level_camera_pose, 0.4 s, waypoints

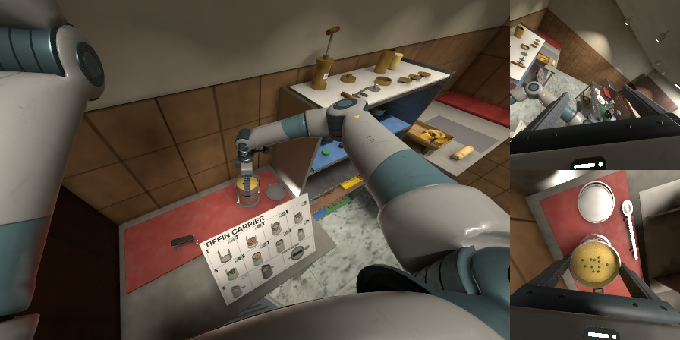R -37 663 511, 0 100 0, 5 0 -100, 114. L 10 -182 218, 97 24 2, 21 -77 -60, 128. Head -15 48. Camera 808, 0 75 67, 100 0 0
R491666378500600500505500400114 L503455305597524502521423440128 E500500

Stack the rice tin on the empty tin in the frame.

R491667378500600500505500400104 L502455304597525501520423440128
